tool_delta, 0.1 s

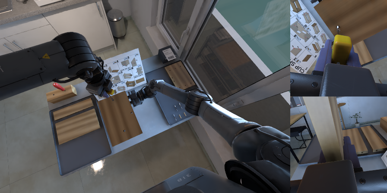R -158 756 212, -92 -2 -40, -40 0 92, 20. L -174 526 204, 0 100 -2, -32 -2 -95, 26. Base. Camera 963, 0 94 33, 100 0 0

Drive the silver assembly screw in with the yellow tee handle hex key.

R500501501500499501480 L499501501500500508474 B500500500
